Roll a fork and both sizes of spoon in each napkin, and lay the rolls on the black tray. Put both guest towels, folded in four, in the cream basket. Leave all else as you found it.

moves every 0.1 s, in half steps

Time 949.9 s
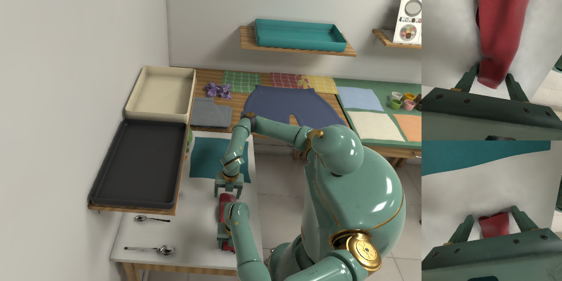C542 R534750441502600501600498493083e559702508 L535750383495600502600505498064e549684313

R501502482
R501502488
R500500494 L502498500
R500500498
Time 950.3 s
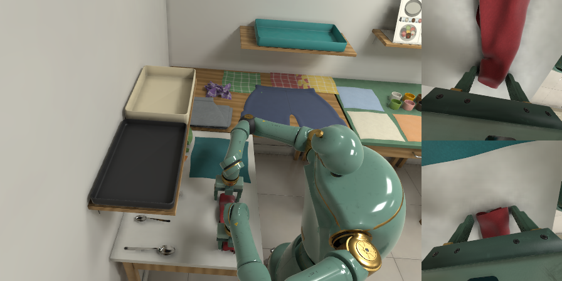C542 R534751438503600503600497492083e557702506 L535750382495600502600505498064e549684313

hold
hold
hold
R502498500500500500491 L500498500500500500491
hold
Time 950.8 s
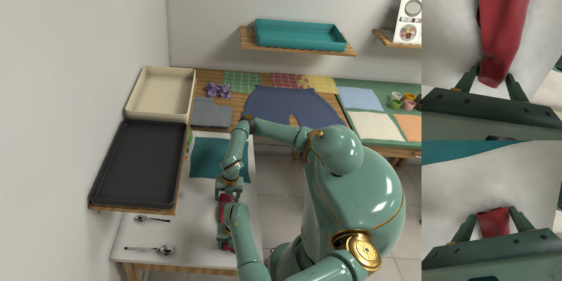C542 R534751438503600503600497492074e557702506 L534750382495600502600505499055e549684313

R500498500500500500491
L502498500500500500491
R502500500500500500491
L502498500500500500491
